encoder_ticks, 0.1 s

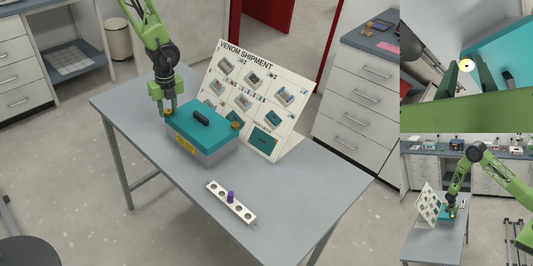R joints -15 50 109 -1 21 89, 799 196 110, 0 -1 -100, 96 29 0, 37. Torso joints 816. Base. Camera 765 -669 818, 12 72 -68, 98 -17 -1
1878,2616,3290,2040,2289,3058,37,816,0,0,2048

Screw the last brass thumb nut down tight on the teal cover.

1878,2615,3291,2037,2287,2828,37,816,0,0,2048
